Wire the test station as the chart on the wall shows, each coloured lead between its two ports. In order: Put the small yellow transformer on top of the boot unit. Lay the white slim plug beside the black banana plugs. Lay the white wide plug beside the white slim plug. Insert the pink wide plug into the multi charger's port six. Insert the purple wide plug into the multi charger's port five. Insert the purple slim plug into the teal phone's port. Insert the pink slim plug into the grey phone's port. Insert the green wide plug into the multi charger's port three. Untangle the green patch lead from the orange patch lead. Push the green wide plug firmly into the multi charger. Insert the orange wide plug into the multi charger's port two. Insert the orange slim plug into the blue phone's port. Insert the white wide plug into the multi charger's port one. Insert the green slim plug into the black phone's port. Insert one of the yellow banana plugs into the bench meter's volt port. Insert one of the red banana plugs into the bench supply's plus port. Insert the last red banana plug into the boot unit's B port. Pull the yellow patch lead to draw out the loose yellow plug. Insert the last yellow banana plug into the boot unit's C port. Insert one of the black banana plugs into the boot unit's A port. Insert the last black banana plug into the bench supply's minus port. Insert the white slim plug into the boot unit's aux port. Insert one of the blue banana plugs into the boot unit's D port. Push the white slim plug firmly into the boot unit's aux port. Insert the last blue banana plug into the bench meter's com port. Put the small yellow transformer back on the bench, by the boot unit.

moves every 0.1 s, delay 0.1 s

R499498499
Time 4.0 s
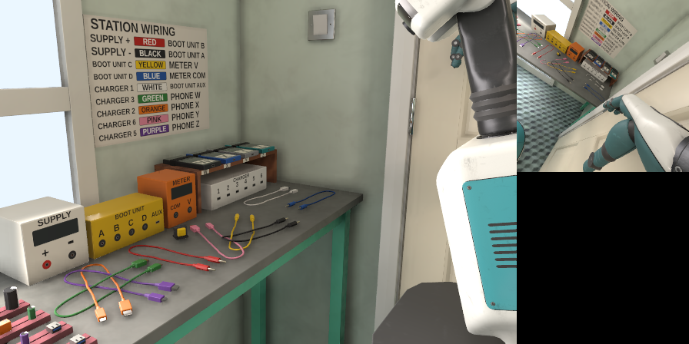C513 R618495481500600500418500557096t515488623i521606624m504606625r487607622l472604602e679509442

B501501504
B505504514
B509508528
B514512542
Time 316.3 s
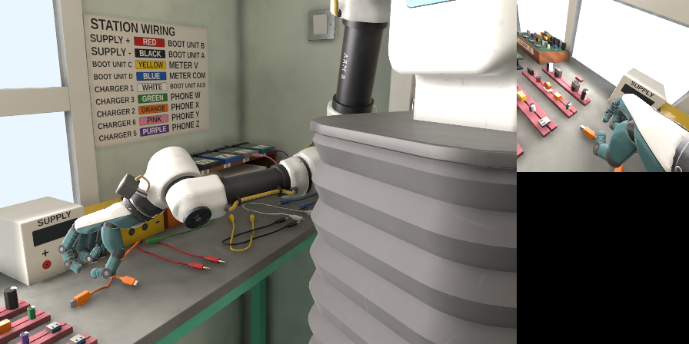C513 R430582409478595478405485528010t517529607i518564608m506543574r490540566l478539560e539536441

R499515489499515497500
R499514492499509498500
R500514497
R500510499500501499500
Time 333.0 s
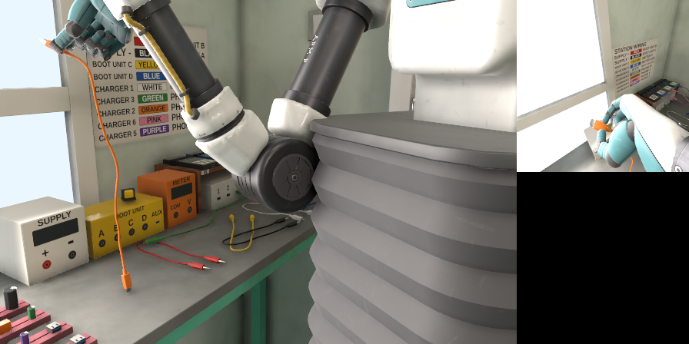C513 R429493407428569499488489599005t518533606i518560608m506545563r490543556l478542551e506532389

hold
Rl501499501
hold
hold
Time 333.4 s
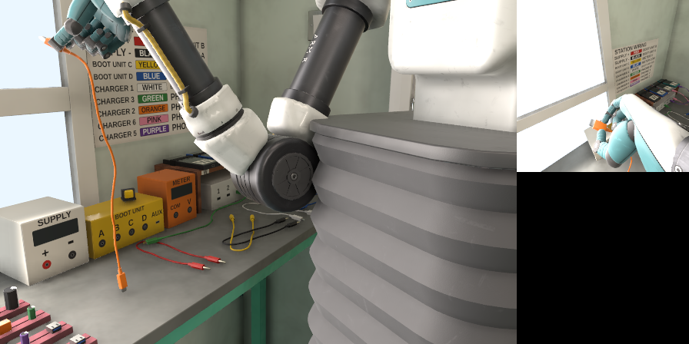C513 R429493407428569499488489599005t518533606i518560608m506545563r490543557l478541552e506532388

hold
hold
hold
hold
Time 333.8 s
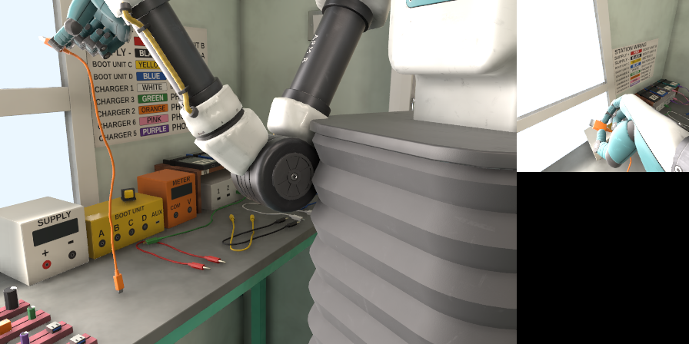C513 R429493407428569499488489599005t518533606i518560608m506545564r490543557l479541552e506532388

hold
hold
hold
hold
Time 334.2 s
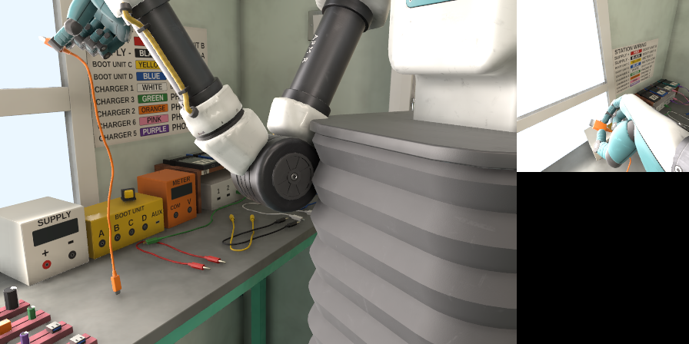C513 R429493407428569499488489599005t518533606i518560608m506545564r490543557l479541552e506532388

hold
hold
hold
hold
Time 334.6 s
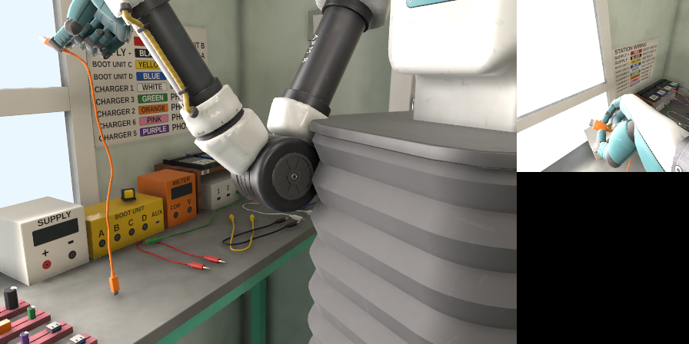C513 R429493407428569499488489599005t518533606i518560608m506545564r490543557l479541552e506532388

hold
hold
hold
hold
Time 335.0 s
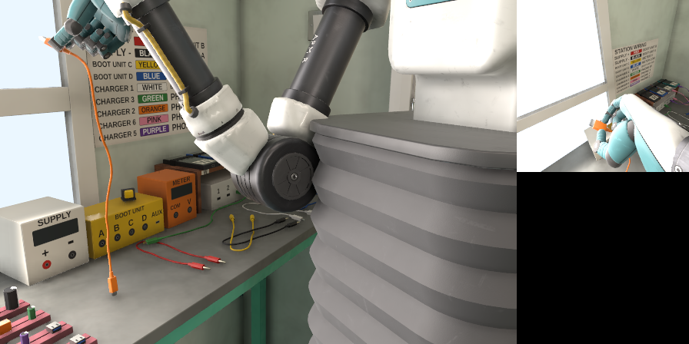C513 R429493407428569499488489599005t518533606i518560608m506545564r490543557l479541552e506532388

hold
hold
hold
hold
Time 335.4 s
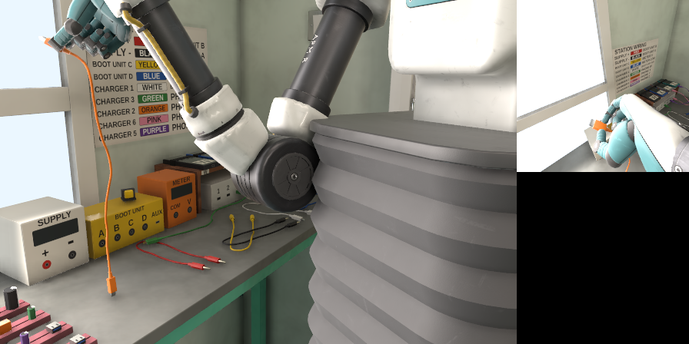C513 R429493407428569499488489599005t518533606i518560608m506545564r490543557l479541552e506532388

hold
B500500498
B499498488
B498495473
B498492457
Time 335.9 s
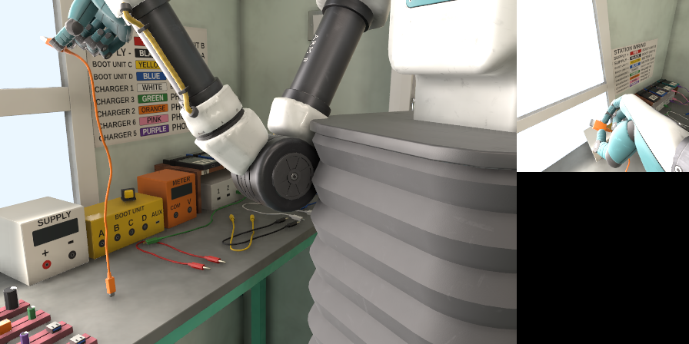C513 R429493409428569500489489599005t518533606i518560608m506545564r490543557l479541552e506532389

R502498502 B497490445
B496488435
B495487429
B495487429
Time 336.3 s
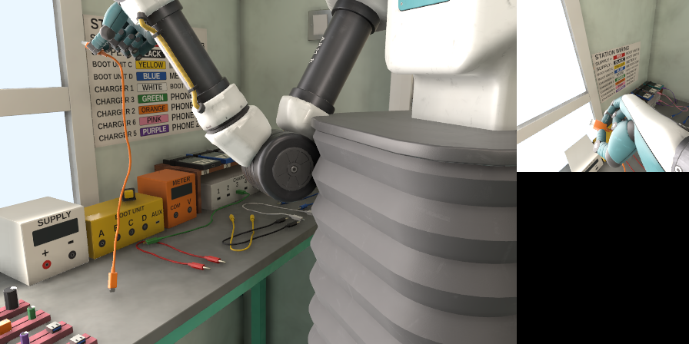C513 R436493433428569511504489599005t518533606i518560608m506545564r490543557l479541552e509532402

B496488433
B496490441
B497491452
B498494467
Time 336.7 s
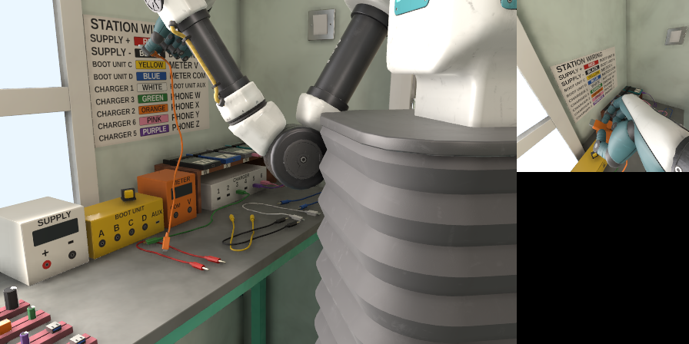C513 R451493462432569524524489597005t518533606i518560608m506545564r490543557l479541552e516532416

B499497483
hold
hold
hold
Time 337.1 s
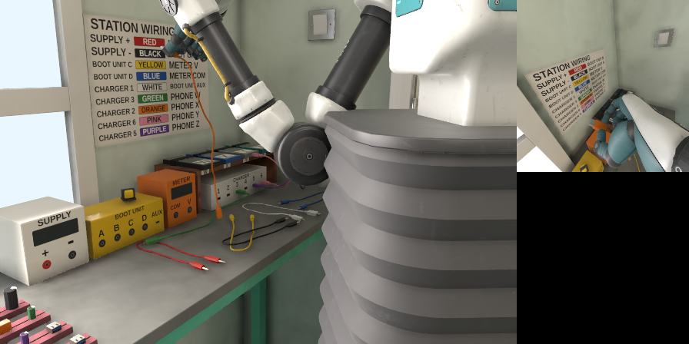C513 R457493470433569529530489595005t518533606i518560608m506545564r490543557l479541552e519532420

hold
hold
hold
hold
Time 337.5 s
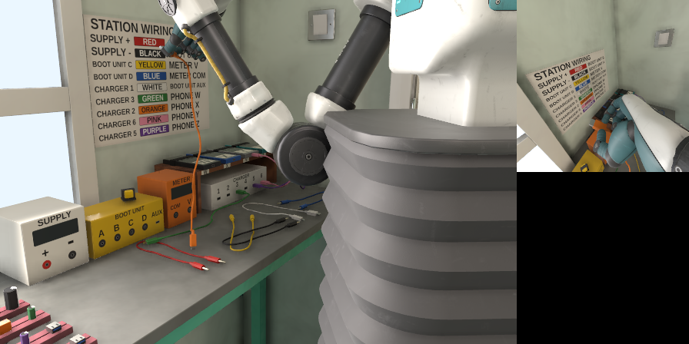C513 R456493470433569529530489595005t518533606i518560608m506545564r490543557l479541552e519532421

hold
hold
hold
hold
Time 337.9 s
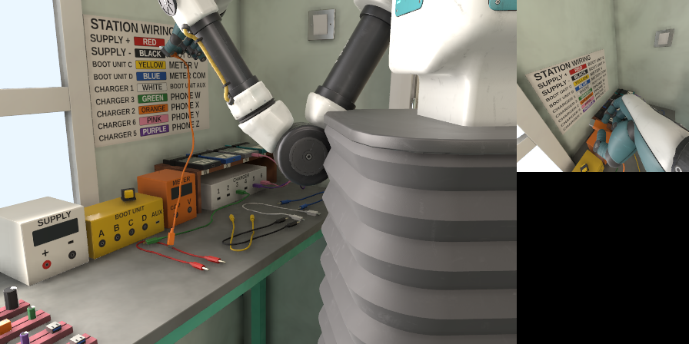C513 R456493470433569529530489595005t518533606i518560608m506545564r490543557l479541552e519532421

hold
hold
hold
hold
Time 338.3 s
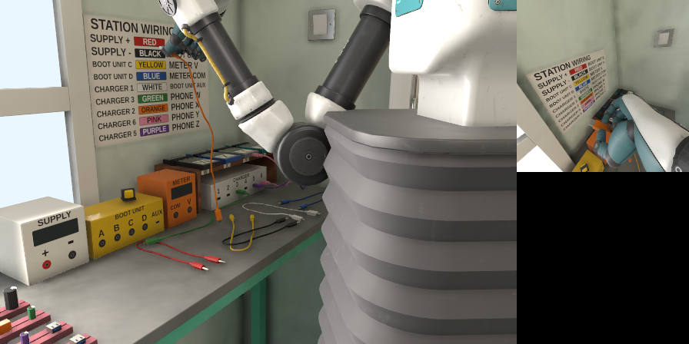C513 R456493470433569529530489595005t518533606i518560608m506545564r490543557l479541552e519532421

hold
hold
hold
hold
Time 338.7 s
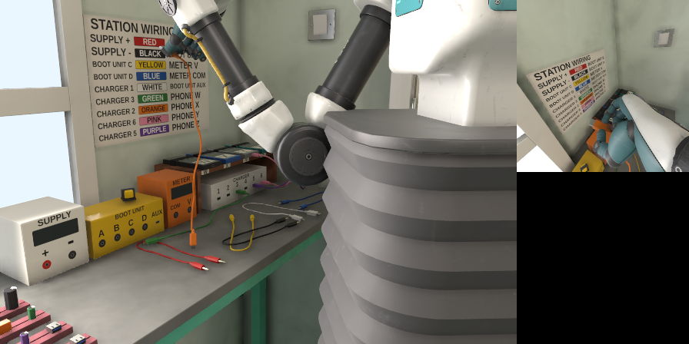C513 R456493470433569529530489595005t518533606i518560608m506545564r490543557l479541552e519532421

hold
hold
hold
hold
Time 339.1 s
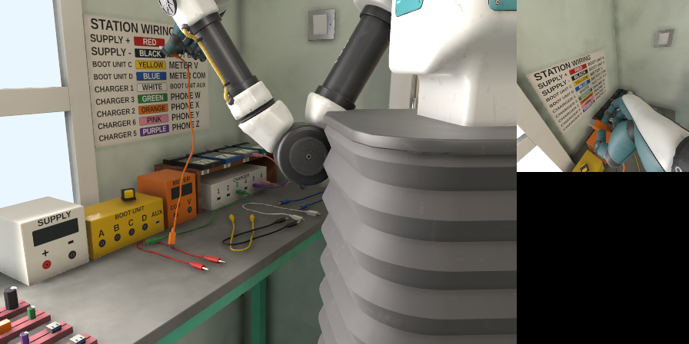C513 R456493470433569529530489595005t518533606i518560608m506545564r490543557l479541552e519532421

hold
hold
hold
hold
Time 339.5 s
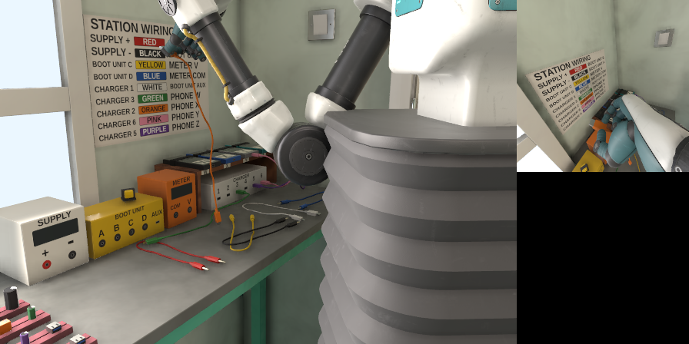C513 R456493470433569529530489595005t518533606i518560608m506545564r490543557l479541552e519532421

hold
hold
hold
hold
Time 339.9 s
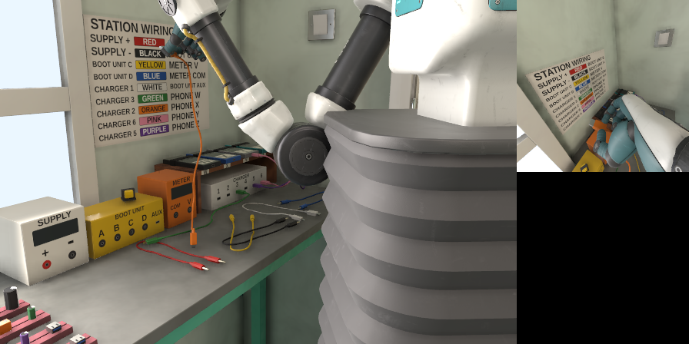C513 R456493470433569529530489595005t518533606i518560608m506545564r490543557l479541552e519532421

hold
hold
hold
hold
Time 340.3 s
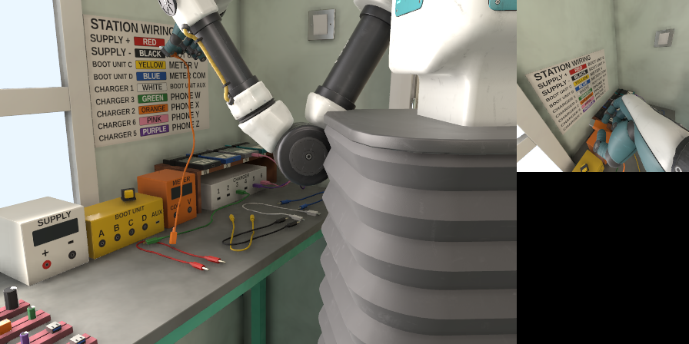C513 R456493470433569529530489595005t518533606i518560608m506545564r490543557l479541552e519532421

hold
hold
hold
hold
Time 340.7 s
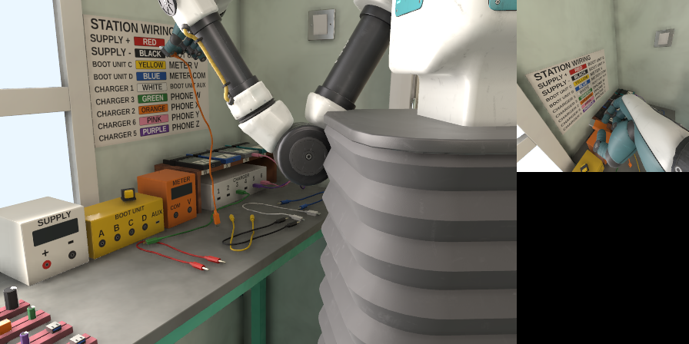C513 R456493470433569529530489595005t518533606i518560608m506545564r490543557l479541552e519532421

hold
hold
hold
hold
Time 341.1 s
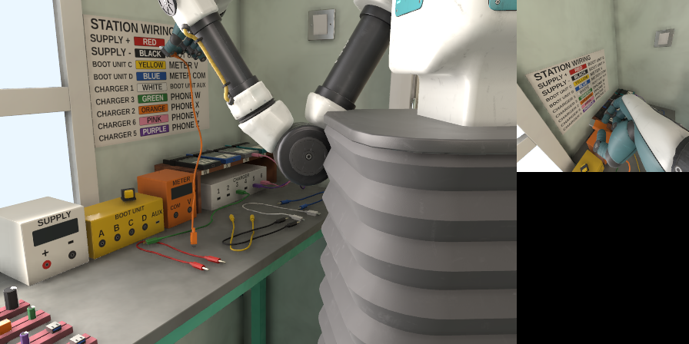C513 R456493470433569529530489595005t518533606i518560608m506545564r490543557l479541552e519532421

hold
hold
hold
hold
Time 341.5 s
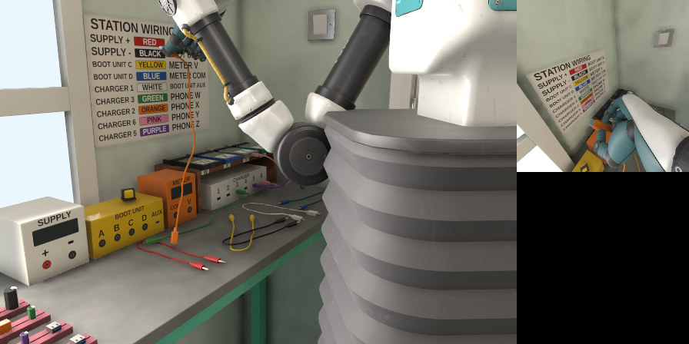C513 R456493470433569529530489595005t518533606i518560608m506545564r490543557l479541552e519532421

hold
hold
hold
hold
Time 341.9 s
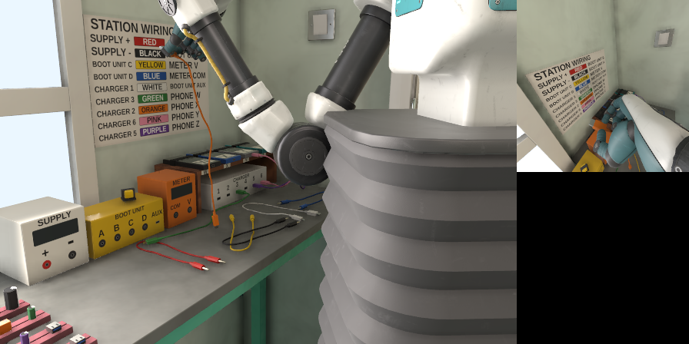C513 R456493470433569529530489595005t518533606i518560608m506545564r490543557l479541552e519532421

hold
hold
hold
hold
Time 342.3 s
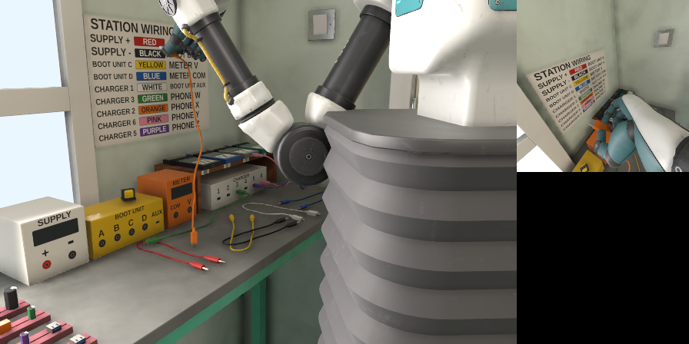C513 R456493470433569529530489595005t518533606i518560608m506545564r490543557l479541552e519532421

hold
hold
hold
R502505502
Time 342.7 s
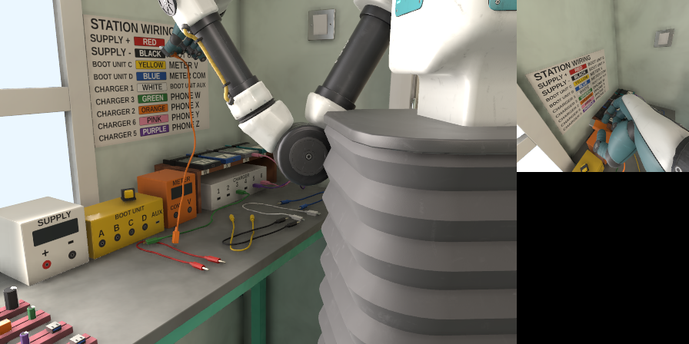C513 R456493470433569529530489595005t518533606i518560608m506545564r490543557l479541552e519532421

R504514505
R507527511500501499500
R510536516
R512541522499499498500
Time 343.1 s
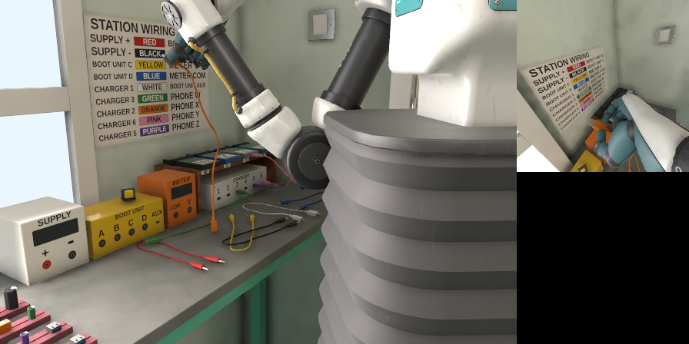C513 R457498472434569529530489595005t518533606i518560608m506545564r490543557l479541552e524535425

R514542526498497496500
R517541528498497494500t500504497i501495498l500501499
R519540529498497493500i501494498r500500499
R521540529498497492500t500505496i501493497m500501499
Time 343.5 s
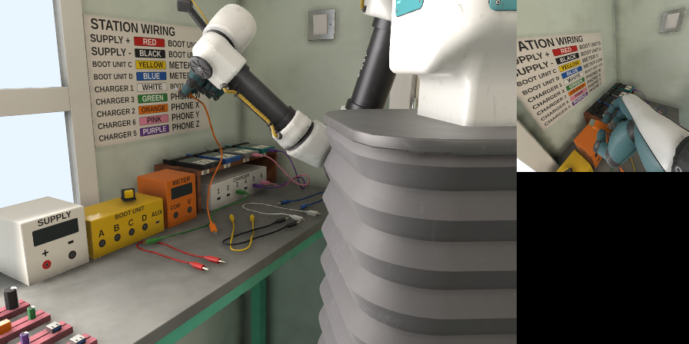C513 R462515482436573526527489596004t518533606i518560608m506545564r490543557l478541552e543539445

R521539529498497492500t500506496i501492496r500501499
R521539529498499492500t500507496i501491496
R519538528497500492500
R518538527497501491500
